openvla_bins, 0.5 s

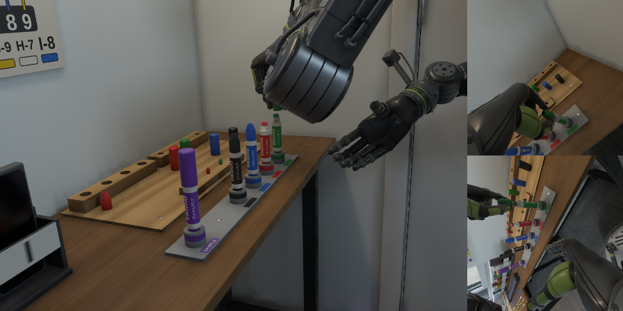R 213 -44 767, -68 19 -71, -44 67 60, 96, tips 15 -12 123, 21 106 124, 4 106 125, -13 107 122, -28 104 102. L 87 -107 881, 6 95 30, 84 11 -53, 6, tips 16 -31 124, 15 -61 125, 7 -44 67, -10 -41 60, -22 -41 55. Camera 1045, -6 -95 -30

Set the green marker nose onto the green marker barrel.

128 128 128 128 128 128 255 128 128 128 128 128 128 128 128 128 128 128 128 128 128 128 126 130 128 125 128 127 0 127 128 128 128 128 128 128 128 128 128 128 128 128 128 128
